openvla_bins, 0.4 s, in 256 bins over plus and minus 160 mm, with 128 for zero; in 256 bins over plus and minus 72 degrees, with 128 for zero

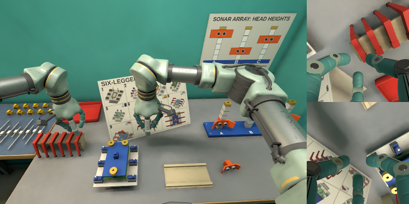R -20 97 584, 0 79 61, -87 31 -39, 31, tips 0 -23 147, 20 11 147, -20 12 147. L -318 109 620, 0 79 62, -100 3 -4, 28, tips 0 22 147, 19 -11 147, -19 -11 147. Base. Head -13 38. Camera 603, 0 -78 -62

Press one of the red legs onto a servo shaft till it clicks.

128 128 128 128 128 128 55 128 128 128 128 128 128 128 128 128 127 138 136 128 128 128 51 128 128 128 128 128 128 128 128 128 128 128 128 128 128
